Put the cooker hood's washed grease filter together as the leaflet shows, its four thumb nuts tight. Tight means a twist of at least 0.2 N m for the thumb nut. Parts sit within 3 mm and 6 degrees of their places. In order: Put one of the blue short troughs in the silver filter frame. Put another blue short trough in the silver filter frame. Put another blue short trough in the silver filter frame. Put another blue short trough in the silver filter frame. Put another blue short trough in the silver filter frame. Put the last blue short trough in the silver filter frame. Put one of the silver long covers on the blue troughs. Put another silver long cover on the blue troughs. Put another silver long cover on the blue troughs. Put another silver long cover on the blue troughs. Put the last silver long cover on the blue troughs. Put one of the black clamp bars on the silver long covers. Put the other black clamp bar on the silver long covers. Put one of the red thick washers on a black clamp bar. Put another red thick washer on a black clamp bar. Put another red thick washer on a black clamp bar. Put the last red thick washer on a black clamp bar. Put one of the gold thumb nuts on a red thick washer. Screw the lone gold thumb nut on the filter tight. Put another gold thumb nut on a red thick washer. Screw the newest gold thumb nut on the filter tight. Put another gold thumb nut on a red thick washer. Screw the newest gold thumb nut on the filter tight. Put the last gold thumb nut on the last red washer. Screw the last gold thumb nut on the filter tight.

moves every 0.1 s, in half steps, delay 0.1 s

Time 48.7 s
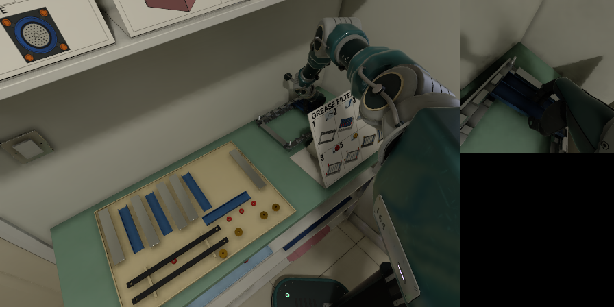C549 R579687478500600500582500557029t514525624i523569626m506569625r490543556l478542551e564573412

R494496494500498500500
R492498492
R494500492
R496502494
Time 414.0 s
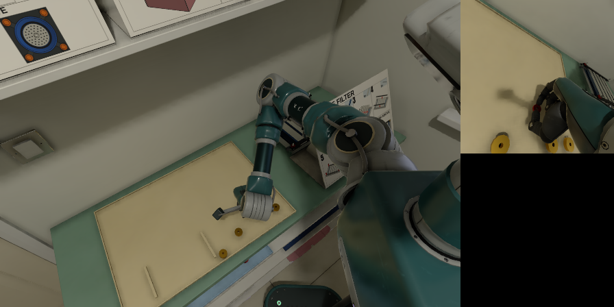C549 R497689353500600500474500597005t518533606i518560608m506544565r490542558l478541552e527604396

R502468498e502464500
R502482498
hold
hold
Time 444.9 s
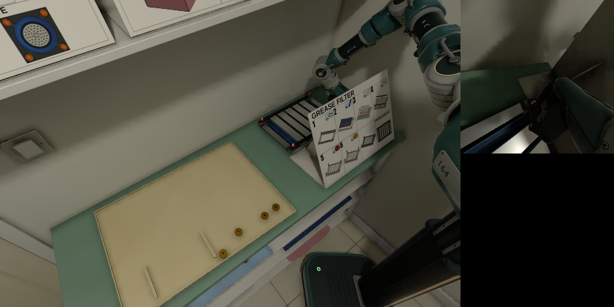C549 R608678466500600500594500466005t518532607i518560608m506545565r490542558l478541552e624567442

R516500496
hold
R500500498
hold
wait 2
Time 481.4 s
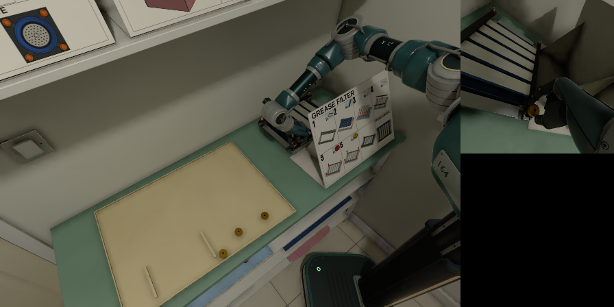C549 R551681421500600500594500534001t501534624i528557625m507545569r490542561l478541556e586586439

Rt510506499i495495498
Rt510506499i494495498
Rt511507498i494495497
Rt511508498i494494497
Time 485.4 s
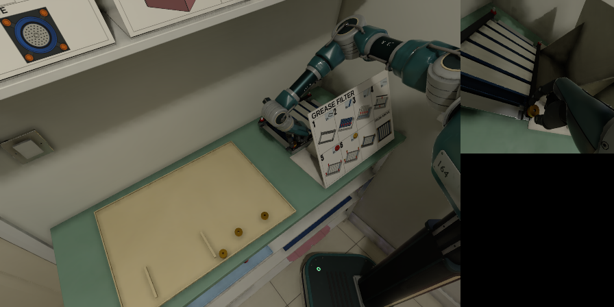C549 R551680421500600500594500534002t502534624i527558626m507545569r490542561l478541556e586586439

Rt511506498i494495497
Rt512506498i494494497
Rt512507497i494493497
Rt512509497i495492497
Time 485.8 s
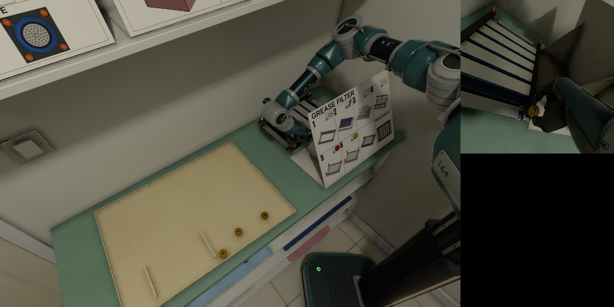C549 R551681422500600500594500534008t507530624i522562625m507545569r490542561l478541556e586586439

Ri496491497
Ri498491497
Rt504499500i498502500
Rt502496500i499505500
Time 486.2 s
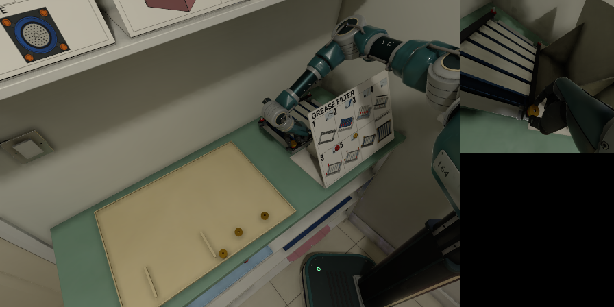C549 R551681421500600500594500534011t514528624i516564625m507545569r490542561l478541556e586586439

Rt500496500i501504500
Rt493498500i506501500
Rt488503500i512497500
Rt486507500i514494500
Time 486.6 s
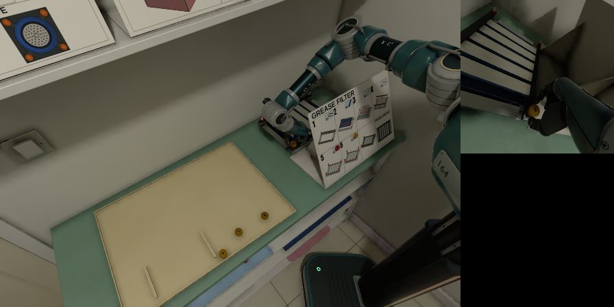C549 R551681421500600500594500534017t511525624i519568625m507545569r490542561l478541556e586586439

Rt490508500i509493500
Rt498509500i502492499
Rt505510499i496490498
Rt508510499i494490497
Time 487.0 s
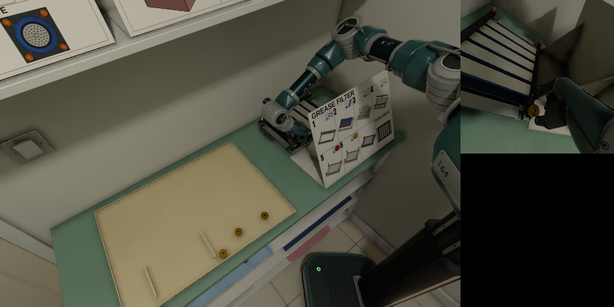C549 R551681421500600500594500534003t500533624i530559625m507545569r490542561l478541556e586586439

Rt509507499i495493498
Rt509506499
Rt509506499i495494498
Rt510506498
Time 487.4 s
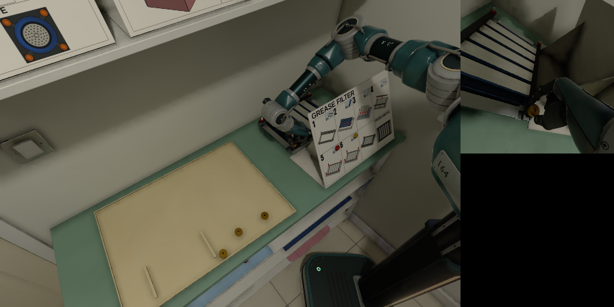C549 R551681421500600500594500534003t502533624i527559625m507545569r490542561l478541556e586586439

Rt511506498i494494497
Rt512507498i494494497
Rt512508498i494493497
Rt511510497i495492497
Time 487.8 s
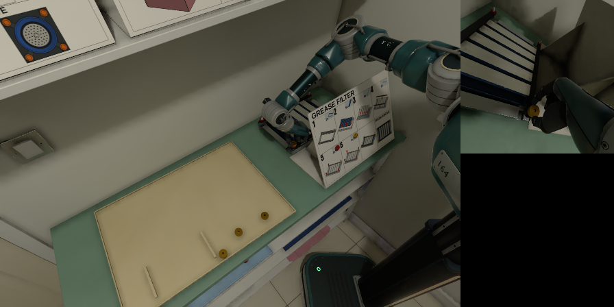C549 R551681422500600500594500534009t508529624i521563625m507545569r490542561l478541556e586586439

Rt509511497i496491497
Rt504500500i497501500
Rt503497500i499504500
Rt501496500i500504500
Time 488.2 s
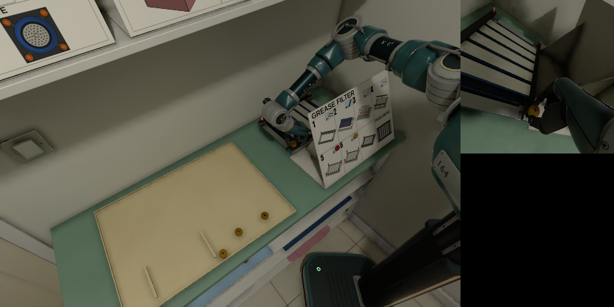C549 R551681422500600500594500534013t514527625i515566626m507545569r490542561l478541556e586586439

Rt496498500i504502500
Rt489501500i510499500
Rt485505500i514495500
Rt487507500i512493500
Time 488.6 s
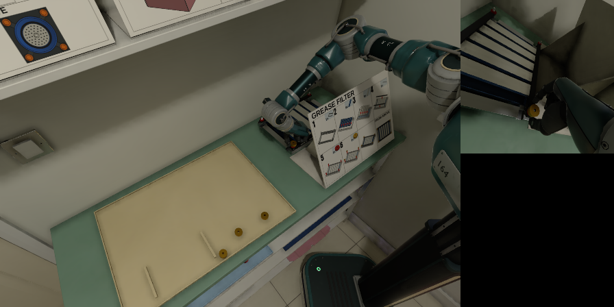C549 R551681421500600500594500534016t508525625i522568626m507545569r490542561l478541556e586586439

Rt495508499i505492499
Rt503510499i498491498
Rt508511499i494489498
Rt510507500i495492498
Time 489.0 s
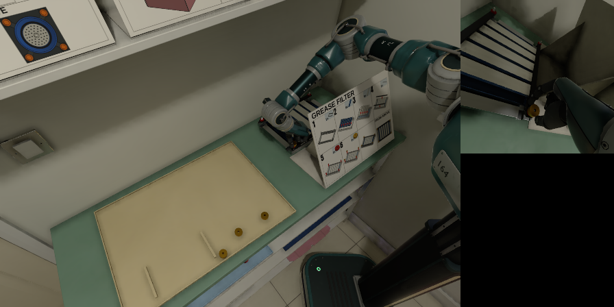C549 R551681421500600500594500534003t500534624i529558625m507545569r490542561l478541556e586586439

hold
Ri496494497
Rt509507499i495494498
Rt510507498i494494497
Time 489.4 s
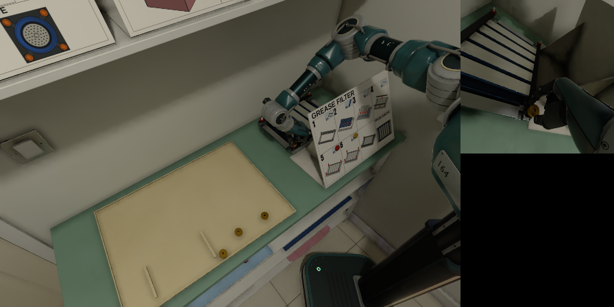C549 R551681421500600500594500534004t502533625i528559625m507545569r490542561l478541556e586586439

Rt511507498i494494497
Rt511507498i494493497
Rt511509498
Ri496492497
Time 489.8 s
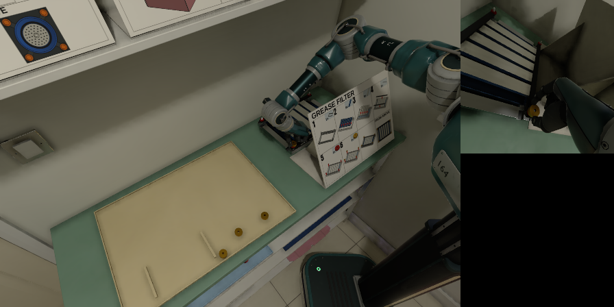C549 R551681422500600500594500534010t508529625i522563625m507545569r490542561l478541556e586586439

Rt503501499i498501499
Rt501498499i499503500
Rt500497499i501504500
Rt498498500i502502500
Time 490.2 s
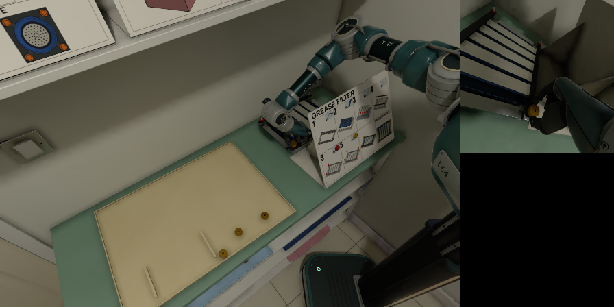C549 R551681421500600500594500534014t511527624i519566625m507545569r490542561l478541556e586586439

Rt494500500i506500500
Rt490504500i509496500
Rt489507500i510494500
Rt494507500i506493500
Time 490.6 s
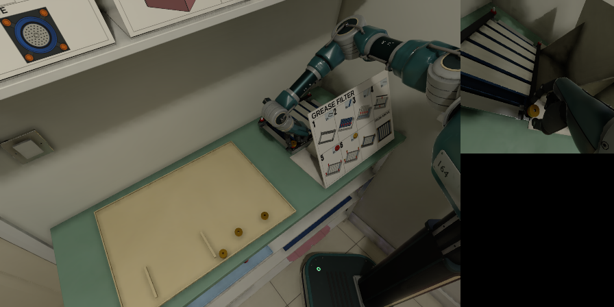C549 R551681421500600500594500534013t503527624i527565625m507545569r490542561l478541556e586586439

Rt501508500i500492499
Rt507510499i495490498
Rt509510499i494490497
Rt509507500i495493498
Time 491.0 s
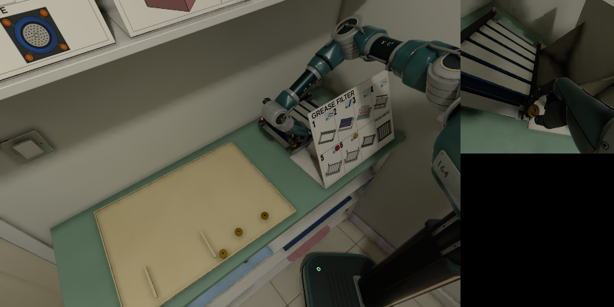C549 R551681421500600500594500534002t501534624i529558625m507545569r490542561l478541556e586586439

Ri496494498
hold
Rt508507499
Rt508507499i496493498
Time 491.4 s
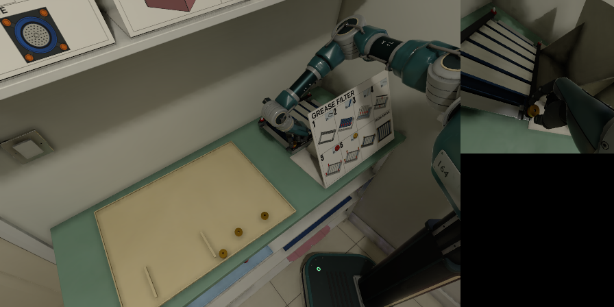C549 R551681421500600500594500534004t502533625i528559625m507545569r490542561l478541556e586586439

hold
Rt508507499i496493497
Ri497493497
Rt508508499
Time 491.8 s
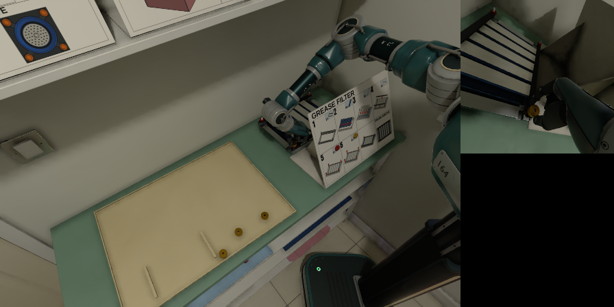C549 R551681422500600500594500534006t503532625i526560626m507545569r490542561l478541556e586586439

Rt504508499i498494498
Rt500503499i501499499
Rt497499500i503503500
Rt499497500i502504500
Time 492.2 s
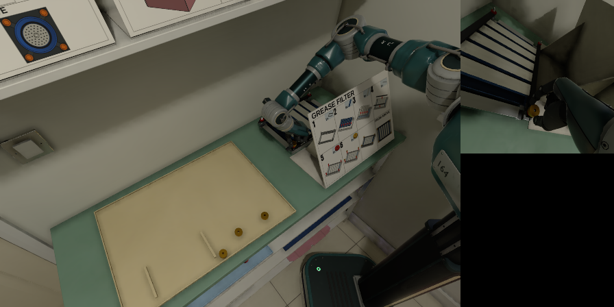C549 R551681421500600500594500534006t502531624i527561625m507545569r490542561l478541556e586586439

Rt503496500i497506500
Rt509495500i492506500
Rt512495500i488504500
Rt499500500i501500500
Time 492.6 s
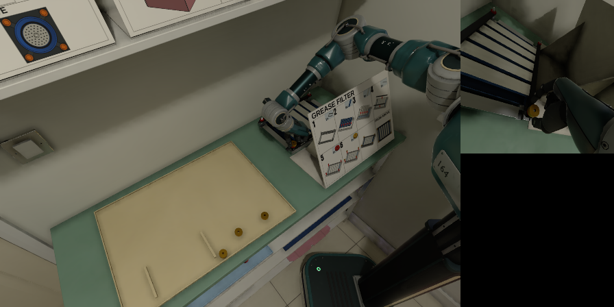C549 R551681421500600500594500534014t508527625i523568625m507545569r490542561l478541556e586586439

Rt501500500i499500500m500499502r500499501
Rt504499500i497501500m499499505r500498504l500498503
hold
Rt504508500i495500500r500499503l501499503
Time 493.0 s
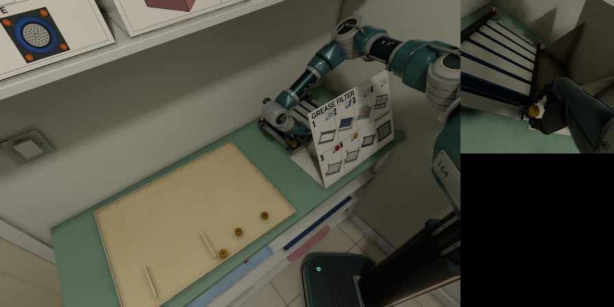C549 R551681421500600500594500534016t512525625i518569625m506544572r490540564l478540557e586586439

Rt502507500i498496500m500500501
Rt501507500
Rt501500499i500495500
Rt501506498i500497499
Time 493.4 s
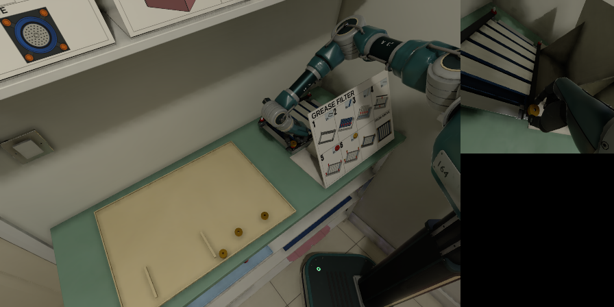C549 R551681421500600500594500534012t515529625i515567626m506543574r490540566l479539559e586586439

Rt501510497i501493498m500500499r500500499l500500499
Rt501514497i501492498m500500497r500500497l500500497
hold
Rt501512497m500500497r500500497
Rm500500497r500500497l501501498
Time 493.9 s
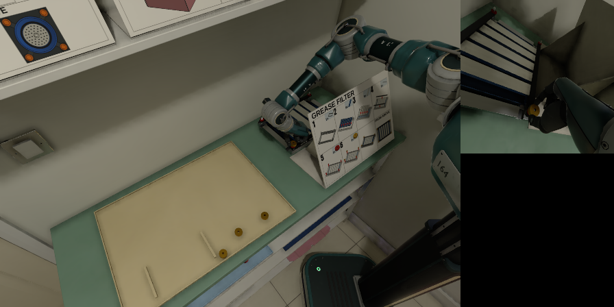C549 R551681421500600500594500534010t515529625i516566625m506544572r490540563l479539557e586586439

Rm500500497l501501498
Rm500500497r500500497l500501498
hold
Rm500500497r500501497l500500498
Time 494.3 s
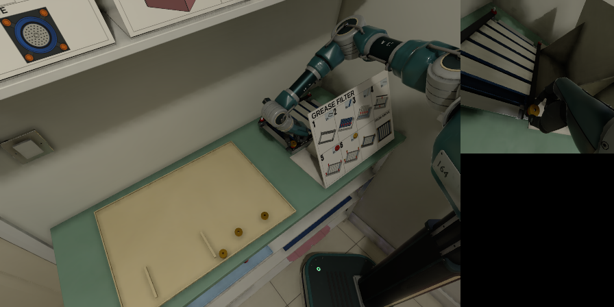C549 R551681421500600500594500534010t514529625i516566626m506544567r490540560l479541554e586586439

hold
Rm500500497r500501498l500501498
hold
hold
Rm500501499r500501499l500501499
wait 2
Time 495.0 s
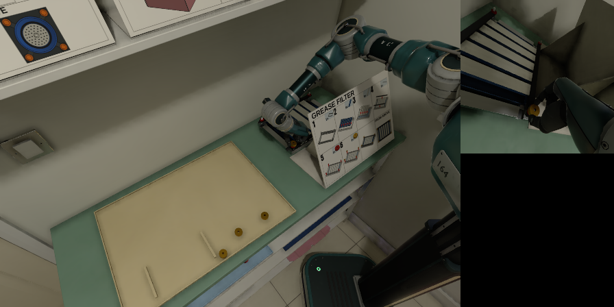C549 R551681421500600500594500534011t514529625i516566626m506544563r490542556l478542551e586586439

Rt502512497m500501499r499502499
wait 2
Rt501506499i501494499m500500501r500499501l500500501
Rt500497500i500503500m500499502r500499502
Rt499495500i501505500m500499503r500499503l500499502
Rt494497500i506504500m500500503l501499502
Rt488502500i511499500m500500503r500499502l501499502
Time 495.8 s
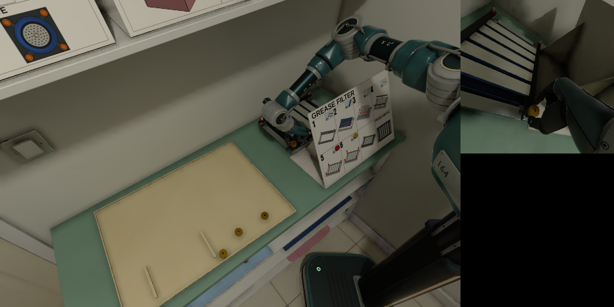C549 R551681422500600500594500534016t514525625i516569626m506544565r490542558l478542553e586586439

Rt485507500i514494500
Rt489509500i511492500m500500502r500500502l500500501
Rt497509499i504492499l500500501
Rt505510499i497490498
